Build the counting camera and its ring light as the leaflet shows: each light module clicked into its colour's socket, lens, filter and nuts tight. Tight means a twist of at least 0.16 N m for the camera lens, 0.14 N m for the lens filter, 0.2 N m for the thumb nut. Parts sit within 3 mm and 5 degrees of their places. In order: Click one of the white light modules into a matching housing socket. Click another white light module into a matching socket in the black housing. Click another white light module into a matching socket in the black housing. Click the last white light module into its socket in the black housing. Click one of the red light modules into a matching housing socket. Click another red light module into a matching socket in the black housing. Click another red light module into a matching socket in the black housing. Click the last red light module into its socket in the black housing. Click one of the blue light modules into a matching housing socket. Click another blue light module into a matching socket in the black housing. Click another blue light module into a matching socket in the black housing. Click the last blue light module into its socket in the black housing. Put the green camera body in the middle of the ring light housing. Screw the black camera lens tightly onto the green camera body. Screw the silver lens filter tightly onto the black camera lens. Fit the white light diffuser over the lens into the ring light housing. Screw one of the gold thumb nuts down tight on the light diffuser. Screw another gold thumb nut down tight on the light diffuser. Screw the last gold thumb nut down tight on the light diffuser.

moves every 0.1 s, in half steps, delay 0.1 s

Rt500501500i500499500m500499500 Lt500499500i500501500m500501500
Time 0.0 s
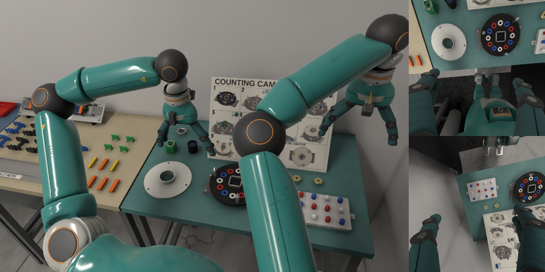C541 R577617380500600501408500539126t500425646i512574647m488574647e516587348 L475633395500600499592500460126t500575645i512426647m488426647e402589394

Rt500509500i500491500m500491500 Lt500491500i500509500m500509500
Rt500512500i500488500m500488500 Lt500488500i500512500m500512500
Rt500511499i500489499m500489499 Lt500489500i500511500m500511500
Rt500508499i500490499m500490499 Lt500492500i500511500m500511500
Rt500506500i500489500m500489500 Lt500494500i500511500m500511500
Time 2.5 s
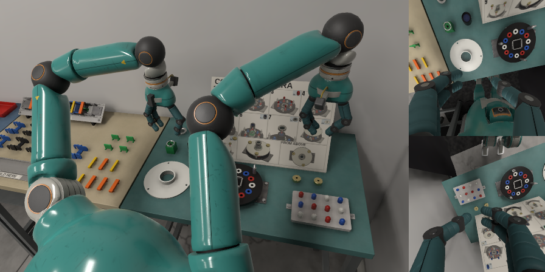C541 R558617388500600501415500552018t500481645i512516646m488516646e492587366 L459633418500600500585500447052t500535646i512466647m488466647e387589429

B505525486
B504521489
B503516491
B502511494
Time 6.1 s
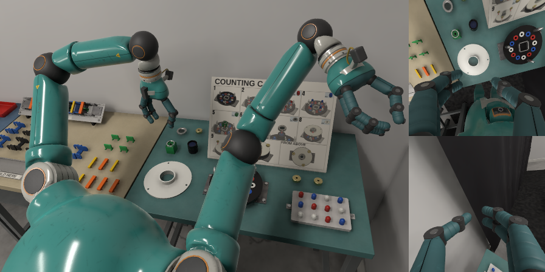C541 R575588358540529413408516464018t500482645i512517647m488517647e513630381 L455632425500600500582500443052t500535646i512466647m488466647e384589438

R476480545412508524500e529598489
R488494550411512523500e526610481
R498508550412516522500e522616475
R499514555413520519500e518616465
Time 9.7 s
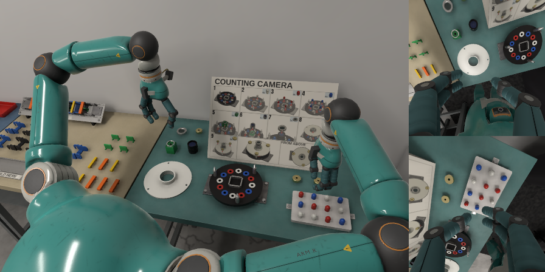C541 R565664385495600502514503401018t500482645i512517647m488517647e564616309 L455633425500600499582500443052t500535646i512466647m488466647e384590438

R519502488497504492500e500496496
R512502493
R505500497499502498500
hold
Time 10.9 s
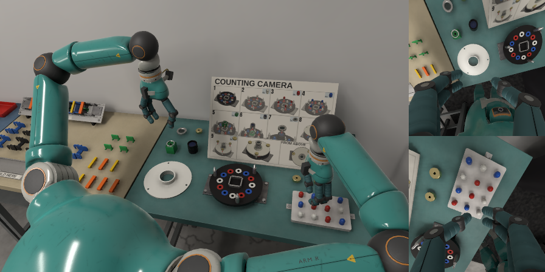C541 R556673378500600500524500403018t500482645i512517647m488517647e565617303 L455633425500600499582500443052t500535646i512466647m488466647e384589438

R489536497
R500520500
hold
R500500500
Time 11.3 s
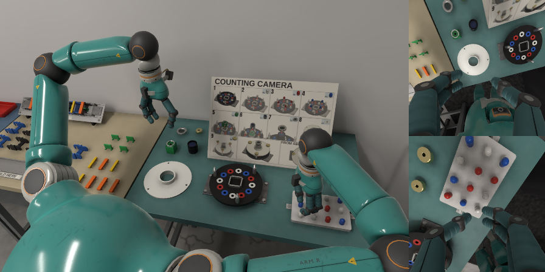C541 R553679377500600500527500404018t500482645i512517647m488517647e565619303 L455633425500600499582500443052t500535646i512466647m488466647e384589438

hold
R498502501
R497514502
R494526501
R494532501
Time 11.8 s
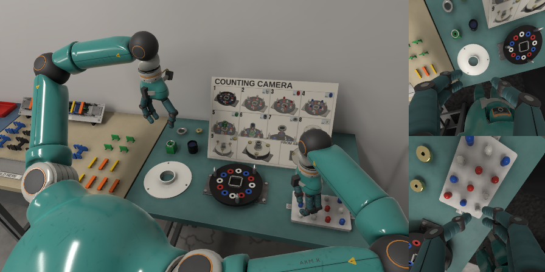C541 R553681377500600500527500404018t500482645i512517647m488517647e565620303 L455633425500600500582500443052t500535646i512466647m488466647e384589438

R496532500
R498530501
R500524500
R500516500e499498503
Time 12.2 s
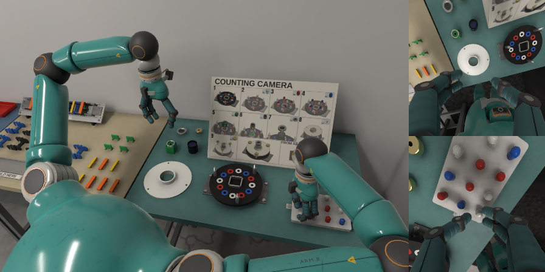C541 R552687378500600500527500404018t500482645i512517647m488517647e566622304 L455633425500600500582500443052t500535646i512466647m488466647e384589438

hold
hold
hold
hold
hold
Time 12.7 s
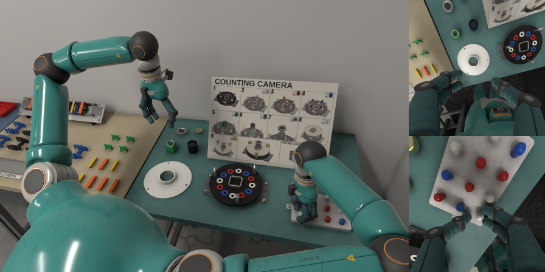C541 R552689378500600500527500404018t500482645i512517647m488517647e566621304 L455633425500600500582500443052t500535646i512466647m488466647e384590438

Rt500504500i500495500m500495500
R502498499
Rt500504500i500495500m500495500
Rt500504500i500495500m500495500
Rt500504500i500495500m500495500
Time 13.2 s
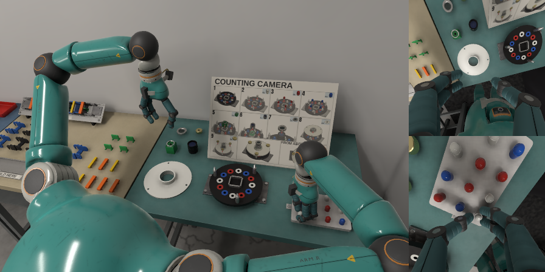C541 R552688378500600500527500404008t500486645i512512647m488512647e566621304 L455633425500600500582500443052t500535646i512466647m488466647e384590438

Rt500499500i500495500m500499500
Rt500502499i500498499m500498499
Rt500505498i500496498m500495498
Rt500505498i500498498m500497498
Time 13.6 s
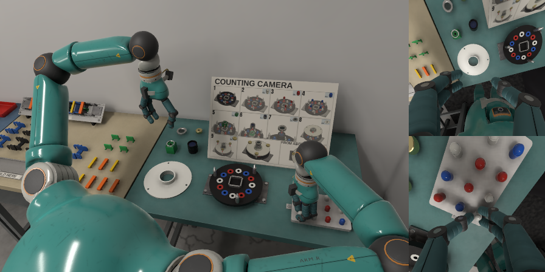C541 R552688377500600500527500404006t500487645i512510647m488510647e566621304 L455633425500600500582500443052t500535646i512466647m488466647e384590438

Ri500497499m500496499
Ri500497499m500497499
Rt500504499
R500492500
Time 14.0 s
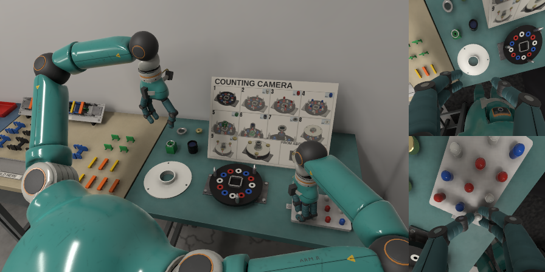C541 R552688378500600500527500404006t500487645i512510647m488510647e566621304 L455633425500600500582500443052t500535646i512466647m488466647e384590438

R500478500
R494460506t500505498i500496498m500496498
R482444516
R459448537
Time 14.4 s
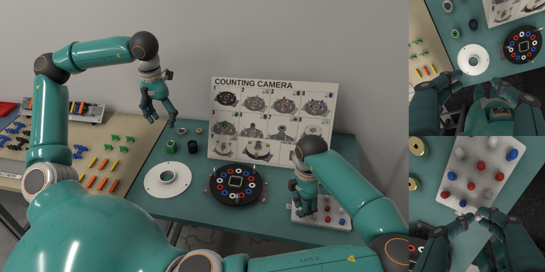C541 R551680379500600500527500404005t500488645i512510646m488510646e565619305 L455633425500600500582500443052t500535646i512466647m488466647e384590438

R434468560
R414488577e489496599
R408498583t500505498m500496499e479494610
R412506578
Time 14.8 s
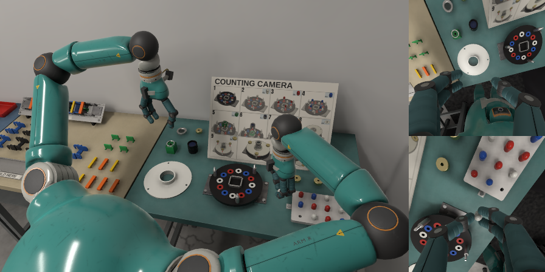C541 R534676394501600500527500404005t500488645i512510646m488510646e563618324 L455632425500600500582500443052t500535646i512466647m488466647e384589438

R421512570
R440520554
R462526533
R483524515
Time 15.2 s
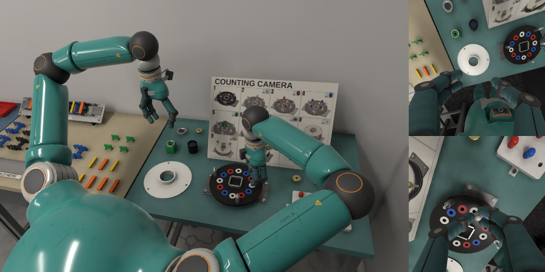C541 R520680405501600500527499404005t500488645i512510646m488510647e557620340 L455633425500600500582500443052t500535646i512466647m488466647e384589438

R496512505t500506498
Ri500495498m500495498
hold
hold
R501502497t500510496i500492497m500492497
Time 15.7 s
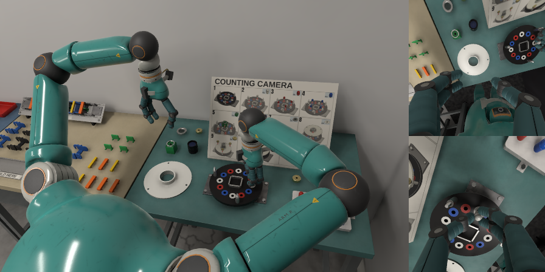C541 R520682406500600500527500404005t500488645i512510646m488510647e557621341 L455633425500600500582500443052t500535646i512466647m488466647e384589438

R501506497t500516492i500487494m500487494
R501512497t500517491i500486494m500486494
R500514500i500485494
R500518500t500516492m500486494
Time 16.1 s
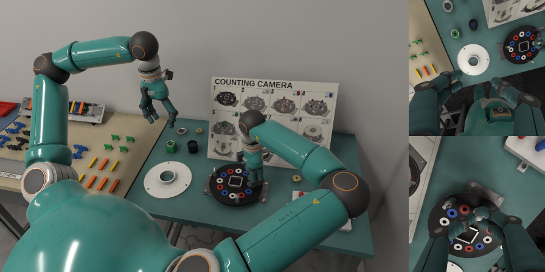C541 R520683406500600500527500404001t500490644i512509646m488509646e558622341 L455633425500600500582500443052t500535646i512466647m488466647e384589438

R499522498
R499526498
R501526497
R501522497
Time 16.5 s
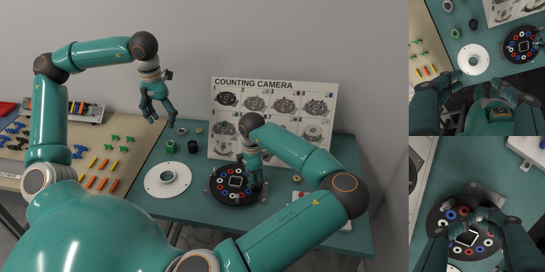C541 R520685406501600501527501404001t500490644i512509646m488508646e558623341 L455633425500600500582500443052t500535646i512466647m488466647e384589438

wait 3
R501512497t500512495i500489496m500489496
R501504497t500510496i500491497m500491497
R499500498t500508497i500492497m500493497
R499498498t500508497i500493497m500494497
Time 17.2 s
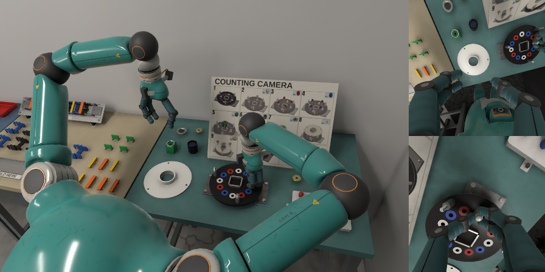C541 R520685406501600500527500404002t500490644i512509646m488508646e558623341 L455633425500600499582500443052t500535646i512466647m488466647e384589438

R499498498t500507498i500494498m500494498
Rt500506498m500495498
Ri500495498
hold
Rt500506498m500496498
Rt500503499i500498499m500499499
R499498498500498500500t500497500i500504500m500504500
Rt500494500i500507500m500508500
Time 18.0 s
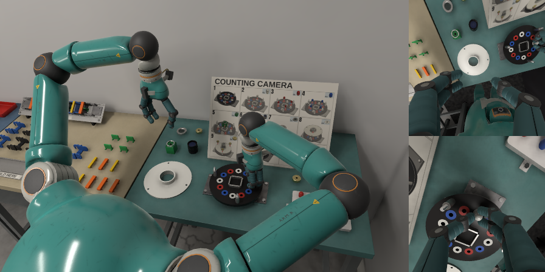C541 R520685406500600500527500404004t500488645i512510647m488509646e558623341 L455633425500600500582500443052t500535646i512466647m488466647e384589438

R499496498500500500500t500494500i500507500m500508500
R502482499i500506500
R508470495i500503500
R533472477i500501500e511480465
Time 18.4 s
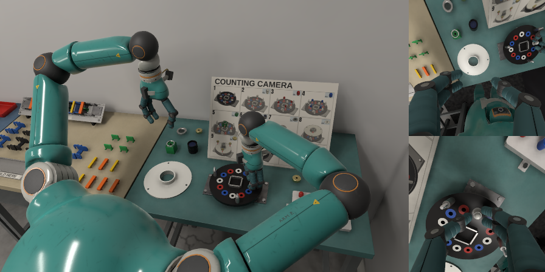C541 R520682405500600500528500404017t500482645i512517647m488517646e558621340 L455633425500600500582500443052t500535646i512466647m488466647e384589438

R560480456e522482437
R580490439
R590496432m500499500
R595502429
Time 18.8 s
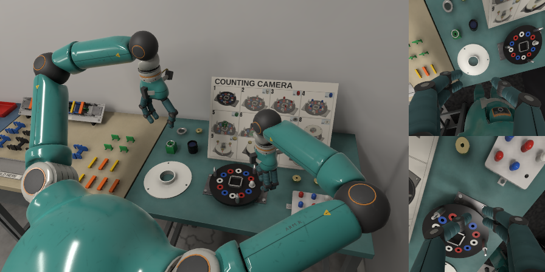C541 R534678395500600501528500404018t500482645i512518647m488518646e563619323 L455632425500600500582500443052t500535646i512466647m488466647e384589438

R593500430
R590508432
R581518438
R563530454
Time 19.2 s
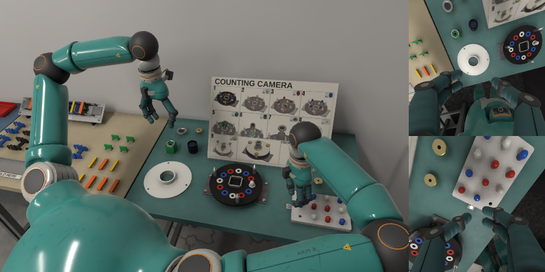C541 R553679381500600501528501404018t500482645i512518647m488517646e565620304 L455633425500600499582500443052t500535646i512466647m488466647e384589438

R540536470
R521538485
R510532494
R503520498
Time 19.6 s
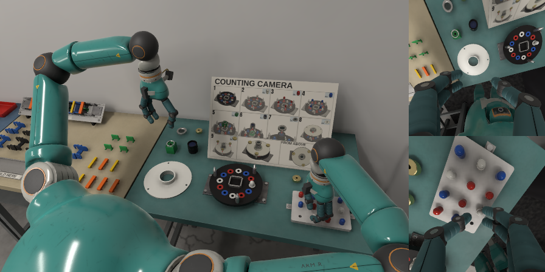C541 R561687375500600500528500404018t500482645i512518647m488517646e566622300 L455633425500600499582500443052t500535646i512466647m488466647e384589438

hold
hold
hold
R498498501t500504500i500495500m500496500e498492501
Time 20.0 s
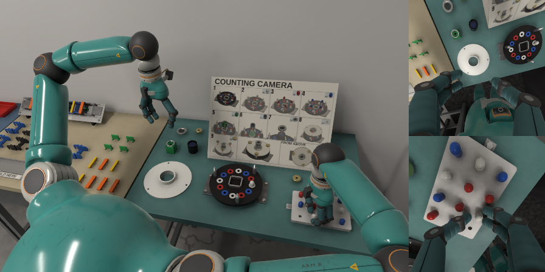C541 R561689375500600500528500404018t500482645i512518647m488517646e566622300 L455633425500600500582500443052t500535646i512466647m488466647e384589438

R497498502
Rt500504500i500495500m500496500
Rt500504500i500495500m500496500
Rt500504500i500495500m500496500
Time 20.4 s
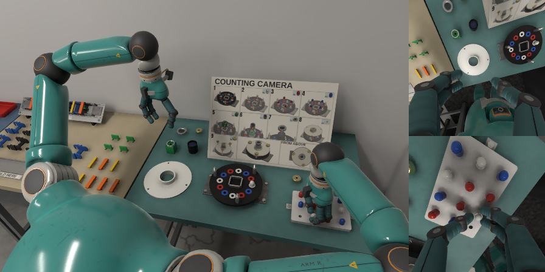C541 R561688375500600500528500404008t500487645i512512647m488512646e566621300 L455632425500600500582500443052t500535646i512466647m488466647e384590438

R501498502t500504500i500499499m500496500
R500486500t500501500i500498499m500500501
R497472502t500503498i500495498m500498499
R480460517t500504498m500497498
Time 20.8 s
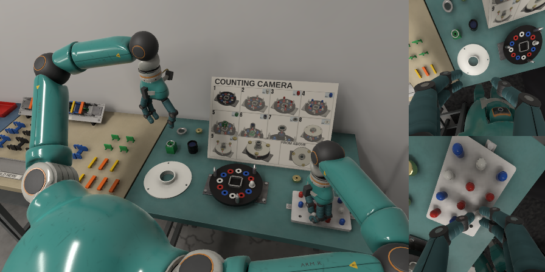C541 R561685375500600500528500404006t500488646i512511647m488511647e565620300 L455633425500600500582500443052t500535646i512466647m488466647e384590438

R462456538
R437464561t500505498
R418474577
R411480584e486492603
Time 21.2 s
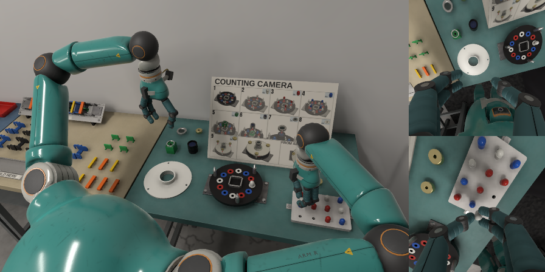C541 R548678387500600500528500404005t500488645i512511647m488510646e565619313 L455633425500600500582500443052t500535646i512466647m488466647e384590438

R410480587e478490605
R409480585e470488603
R409482585
R409484585
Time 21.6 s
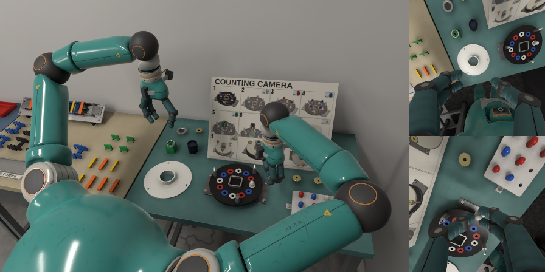C541 R529673405501600500528500404005t500488645i512511647m488510646e559617336 L455633425500600500582500443052t500535646i512466647m488466647e384589438

R413490583
R424516571
R441540556
R465548534
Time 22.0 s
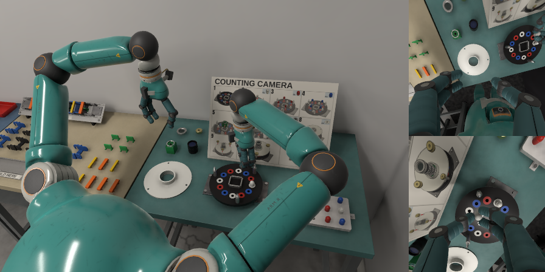C541 R512676420501600499528499404005t500488645i512511647m488510646e548619355 L455633425500600500582500443052t500535646i512466647m488466647e384589438

R485540514
R497524502
hold
hold
